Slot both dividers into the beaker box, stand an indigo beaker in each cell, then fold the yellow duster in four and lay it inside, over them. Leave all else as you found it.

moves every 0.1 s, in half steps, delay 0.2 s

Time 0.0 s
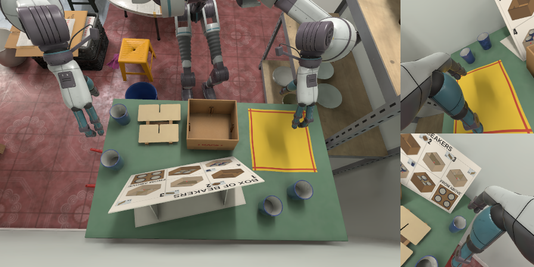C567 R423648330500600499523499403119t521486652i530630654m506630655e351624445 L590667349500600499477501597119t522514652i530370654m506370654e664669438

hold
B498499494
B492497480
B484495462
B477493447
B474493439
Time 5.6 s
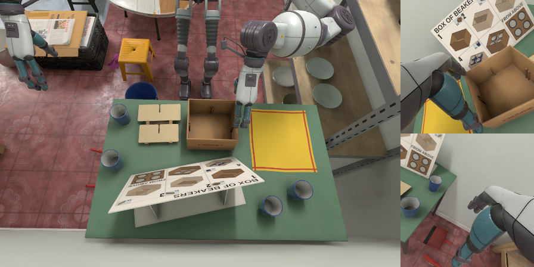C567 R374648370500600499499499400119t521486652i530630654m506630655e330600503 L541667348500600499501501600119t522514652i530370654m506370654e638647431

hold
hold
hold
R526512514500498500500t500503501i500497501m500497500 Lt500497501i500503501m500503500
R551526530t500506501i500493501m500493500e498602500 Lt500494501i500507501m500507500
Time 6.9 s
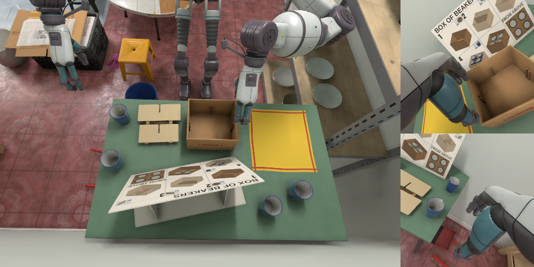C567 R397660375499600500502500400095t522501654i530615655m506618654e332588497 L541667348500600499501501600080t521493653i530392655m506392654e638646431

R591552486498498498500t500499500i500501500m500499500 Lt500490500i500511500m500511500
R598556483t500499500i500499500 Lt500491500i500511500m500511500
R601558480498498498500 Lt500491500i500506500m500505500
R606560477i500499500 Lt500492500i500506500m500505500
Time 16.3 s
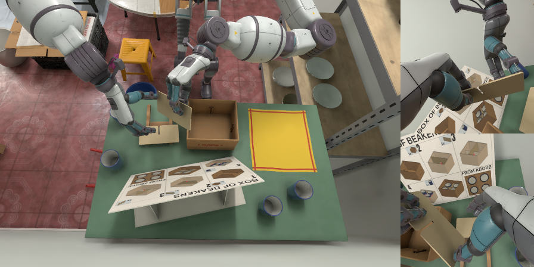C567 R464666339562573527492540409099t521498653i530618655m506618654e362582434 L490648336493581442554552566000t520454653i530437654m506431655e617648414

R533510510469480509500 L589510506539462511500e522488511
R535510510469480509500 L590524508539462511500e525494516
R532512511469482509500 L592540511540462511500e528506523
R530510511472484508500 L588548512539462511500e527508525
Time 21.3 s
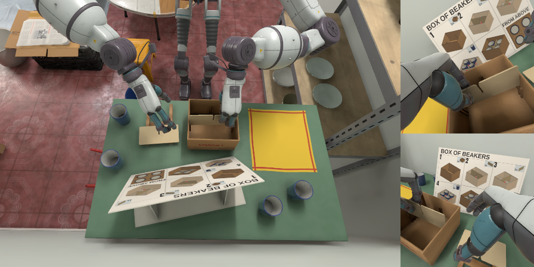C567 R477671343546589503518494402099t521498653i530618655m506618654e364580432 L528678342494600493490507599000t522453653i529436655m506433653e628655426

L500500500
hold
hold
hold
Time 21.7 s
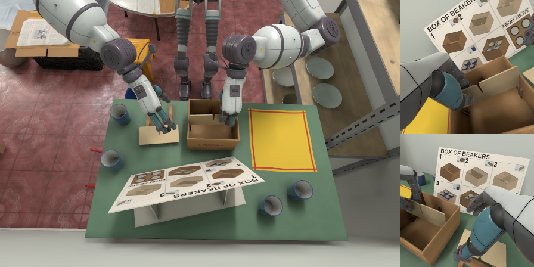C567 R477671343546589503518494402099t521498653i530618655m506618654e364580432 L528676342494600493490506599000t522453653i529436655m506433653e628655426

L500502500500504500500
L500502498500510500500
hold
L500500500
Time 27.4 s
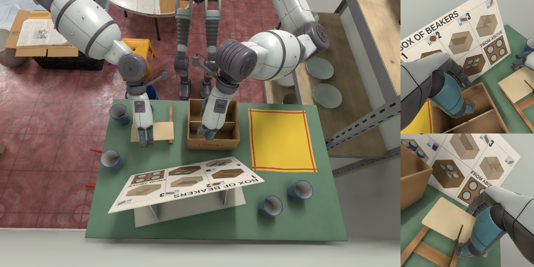C567 R455688331495599484512485402079t521508653i530608655m506607655e372584423 L506661329478595523505478597036t521470653i530414655m506414655e608647409

R488430491449494517500 L444464465520506513500
R501432496448494519500 L444462467520506513500
R514434501450494519500 L442462468520506513500
R528434504451492517500 L443466471520506513500
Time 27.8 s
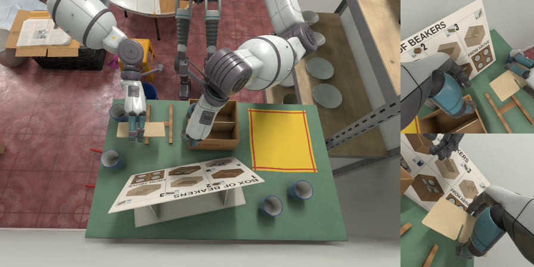C567 R450672327484586451520454413079t521508653i530608655m506607655e364586430 L494652322471588538513464592036t521470653i530414655m506414655e592642401

R537436507451492517500 L445468471520506513500
R543446510455494516500 L454474475516506510500
R541456509464496512500 L465480482510504509500
R527476506478498507500 L482488490505500505500
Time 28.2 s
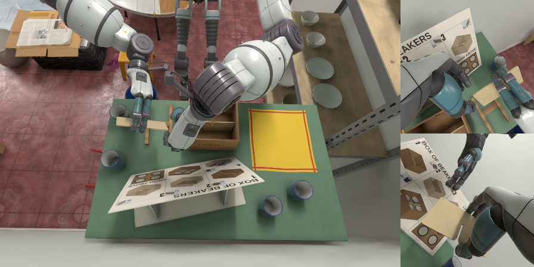C567 R455658327478562425531431434079t521508653i530608655m506607655e364589429 L482645317466578553521452585036t521470653i530414655m506414655e576635394

R512492503
L500500500
hold
L497504503t500497500i500503500m500502500
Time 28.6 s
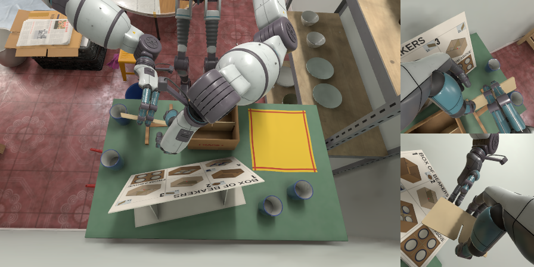C567 R459653328476551417535425444079t521508653i530608655m506607655e367591425 L478643315464575556523449583036t521470653i530414655m506414655e568631393

L485522519498498498500t500494500i500506500m500506500
R502500500 L475540535i500506500e514532509
L472550541500498498500t500495500i500506500m500506500
L477544536t500496500i500506500m500506500
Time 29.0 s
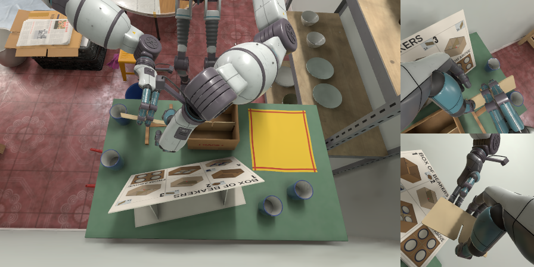C567 R459653328476551417535425444079t521508653i530608655m506607655e368591425 L476646318465576555522450583029t521467653i530418655m506417655e569633393

L485530521500500500500t500496500i500506500m500506500
L494510507t500496500i500506500m500506500
Lt500496500i500506500m500506500
Lt500496500i500507500m500506500
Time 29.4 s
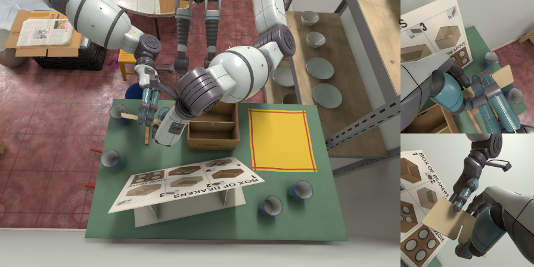C567 R460653328476551417535425444079t521508653i530608655m506607655e368590425 L472653324465576555521450584016t522462653i530425655m506425655e571640395

Lt500495500i500507499m500506499
Lt500495500i500506499m500506499
Rt501503501m500498500 Lt500495500
Lt499500500i500501500m499500500
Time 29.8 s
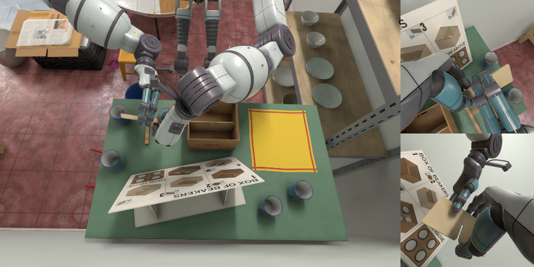C567 R460653328476551417535425444079t521508653i530608655m506608655e368590425 L472653324464576555521450584004t522456653i530433655m506432655e571641395

Lt500496498i500503498m500500499
Lt501491497i500506498m500502499
Lt501487496i499508497m500503499
Lm500503499
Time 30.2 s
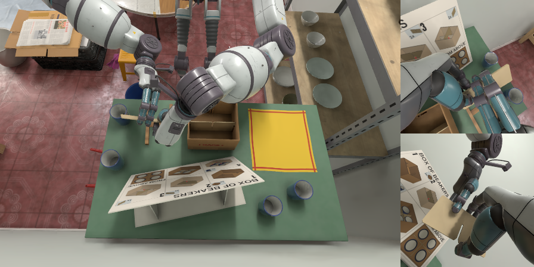C567 R460653328476551417535425444079t522508654i530608655m506607655e368590425 L472653324464576555521450584000t522455653i530434654m506434654e571640395

Rt500502500 Li499509497m500504499
R500498500t500501500m500499500 L500498500m500504498
R500496500t500499500i500501500m500501500 L500496500
R500494500 L500494500
R500494500t500499500i500502500m500502500 L500494500
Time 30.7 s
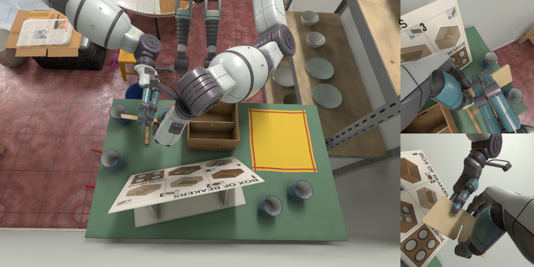C567 R460652328476551417535425444079t522508654i530608655m506607655e368590425 L472653324464576555521450584000t521454653i529435655m505435654e571640395

Rt500499500i500502500 L500496500
R500494502t500496500i500504500m500503500 L500496500
R505488515t500492500i500507500m500508500
R510480529502498498500t499492500i500507500m500509500 L502500498498502500500
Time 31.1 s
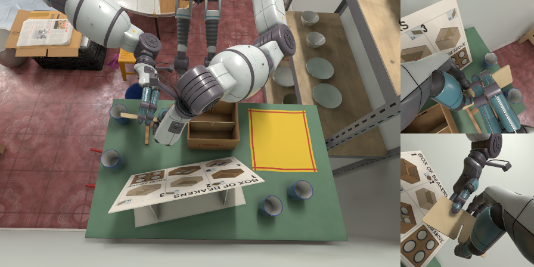C567 R460651328476551417535425444083t522506654i530610655m506609655e368590425 L472652324464576555521450584000t521454653i529435655m505435654e571640395

R515484532510498492500i500505500 L518508486491516502500
R521492523518496486500 L535516471483532504500
R524504512522494483500 L551522465476544507500
R524510501527492482500 L557524466473548508500
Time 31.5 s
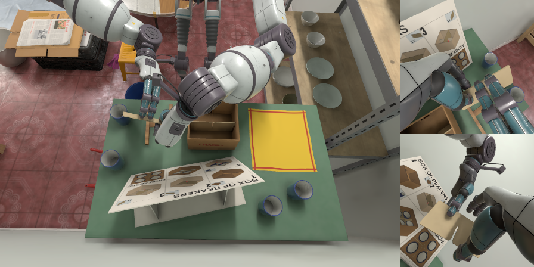C567 R462648334479555419533426441099t522498654i530617655m506618655e366588427 L475653322468578554528453584000t521454653i529435655m505435654e571640395

R523512499527494480500 L559522475473550508500
R523512499528494478500 L557516484472550508500
R522512501526492477500 L559512495472550508500
R522512501525492479500 L560508506472550508500
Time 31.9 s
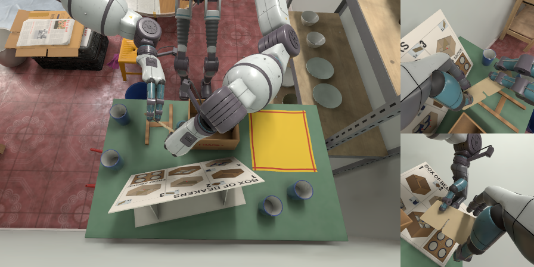C567 R468651335492571430526434430100t521498654i530617655m506618655e365586429 L487658315482586547559471576000t521454653i529435655m505435654e575641396

R523512499527492480500 L560506516473550508500e550514515
R521512499527494480500 L560502524473550508500
R521512499527494480500 L560498534473552508500
R521514499525494479500 L559494546473552508500
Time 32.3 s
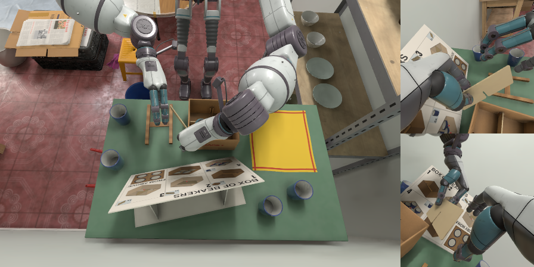C567 R473654335507583445521445419100t521498654i530617655m506618655e364584430 L500660316491594533584489554000t521454653i529435655m505435654e584644399

R521514499525492479500 L561492557473552508500
R518514500525494481500 L559490563475550509500
R516510500520494484500 L549500556480540506500
R515508499515496487500 L535510543487528503500
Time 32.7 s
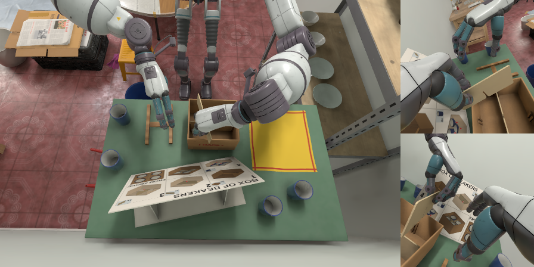C567 R478658336522590462518458411100t521498654i530617655m506618655e365583430 L512659325495599514598502520000t521454653i529435655m505435654e596649404

R506504499508498492500 L519510523496516501500
R500502498
hold
L498500502
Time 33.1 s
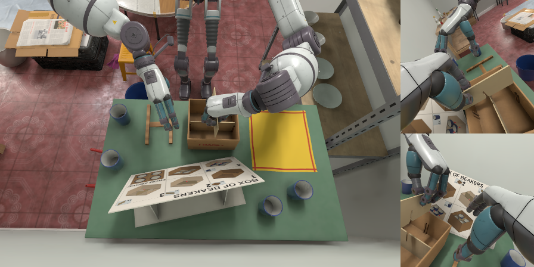C567 R481659336529591471517465408100t521498654i530617655m506618655e365582430 L519660332494600506600506502000t521454653i529435655m505435654e605653410

Rt500499500m500499500 L498502502
Rt500502500i500497500m500495500 L497516503503506497500
Rt500506500i500493500m500492500 L493530503505512495500
Rt500509500i500490500m500489500 L495526497505510495500
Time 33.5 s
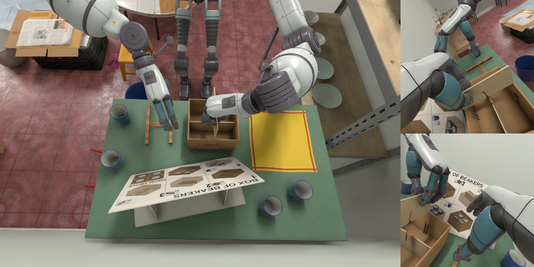C567 R481659336529591471517465408100t521497654i530617655m506618655e365582430 L519660332494600507600506502000t521454653i529435655m505435654e605653410

Rt500508499i500490500m500489500 L498514491
Rt500508499i500490500m500489500 L501510496498500500500
Rt500508500i500490500m500489500 L501522504494500501500
Rt500509500i500490500m500489500 L500544508492500500500e518522519
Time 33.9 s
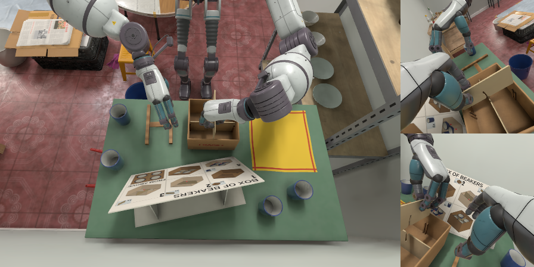C567 R481659336529591471517465408079t522507654i530606655m506605655e365582430 L518665332497599510600503496000t521454653i529435655m505435654e602653408

Rt500511500i500489500m500489500 L501558506492500500500
Rt500510500i500489500m500489500 L501544504
Rt500510500i500489500m500489500
Rt500510500m500494500
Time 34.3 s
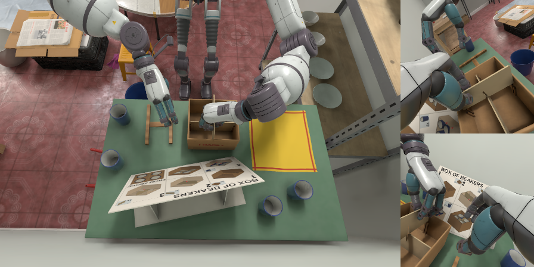C567 R481659336529591471517465408054t521518653i530593655m506592655e365582430 L518674333497600505600503496000t521454653i529435655m505435654e604657412

Rt500510500i500493500m500494500
Rt500510500i500495500
Rt500501499i500495499m500497499 L500502500
Rt500501499i500496499m500498499
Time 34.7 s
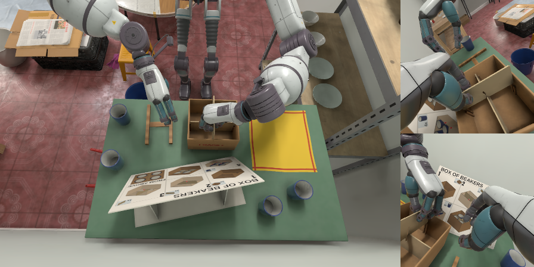C567 R481659336529591471517465408032t522530654i530583655m506582655e365582430 L518674333497600504600503496000t521454653i529435655m505435654e605658412

Rt500502500i500500499m500499500 L500504500
Rt500503500i500499500 L500506500
L500512500
Ri500501500 L500516500
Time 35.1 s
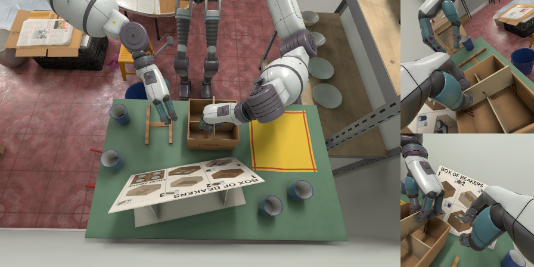C567 R481659336529591471517465408026t522533653i530579654m506580654e365582430 L518675333497600504600503496000t521454653i529435655m505435654e605659412

Rt500502500 L500516500
hold
hold
hold
